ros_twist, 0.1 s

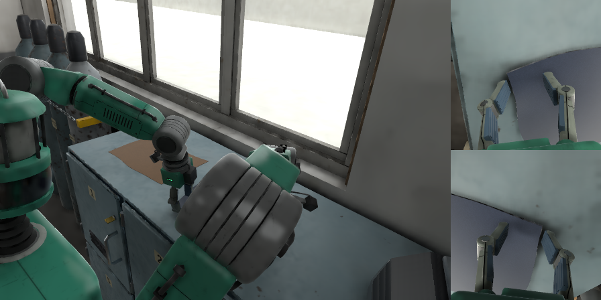R 491 -267 1106, 17 5 -98, -95 -26 -18, 52. L 428 -21 1106, 17 5 -98, 95 26 18, 52. Base. Camera -46 -560 1649, 68 57 -47, 66 -75 4

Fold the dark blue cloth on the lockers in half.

right_twist: {linear: {x: 0.016, y: -0.001, z: 0.028}, angular: {x: 0.07, y: -0.10, z: 0.02}}
right_gripper: {position: 0.036}
left_twist: {linear: {x: 0.018, y: -0.003, z: 0.035}, angular: {x: 0.07, y: -0.19, z: 0.00}}
left_gripper: {position: 0.036}
cmd_vel: {linear: {x: 0.000, y: 0.000}, angular: {z: 0.00}}
